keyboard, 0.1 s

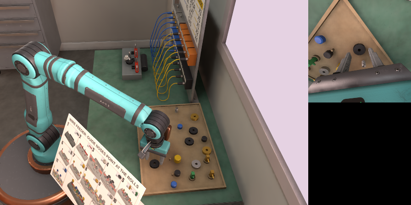R 20 966 623, 0 100 0, -93 0 37, 53. Base. Camera 1018, 1 71 70, 100 -2 0

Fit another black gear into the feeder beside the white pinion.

> f6
